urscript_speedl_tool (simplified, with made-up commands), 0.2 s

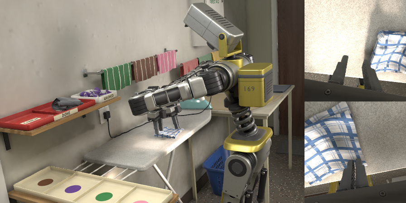R 78 603 1839, 18 98 -11, 54 0 84, 4. L -22 569 1699, 3 99 11, 53 -11 84, 30. Base. Camera 1513, -2 24 97, 99 10 0

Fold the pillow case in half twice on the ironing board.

right: speedl(in_tool([0.002, -0.001, 0.016, 0.00, 0.00, 0.00]), a=5)
right: rq_move(239)
left: speedl(in_tool([0.026, -0.006, 0.001, 0.06, -0.11, 0.02]), a=5)
left: rq_move(185)
set_base([0.000, 0.000, 0.00])
